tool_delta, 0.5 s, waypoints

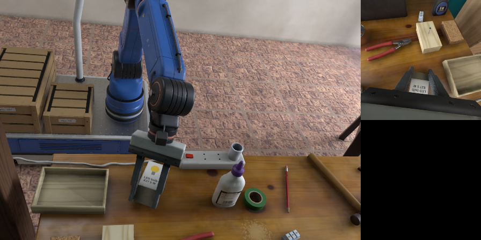R 22 696 447, -12 87 -47, -97 -1 24, 50. Camera 726, 11 67 73, 99 -16 0

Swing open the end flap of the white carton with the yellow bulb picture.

R509499492500545499498
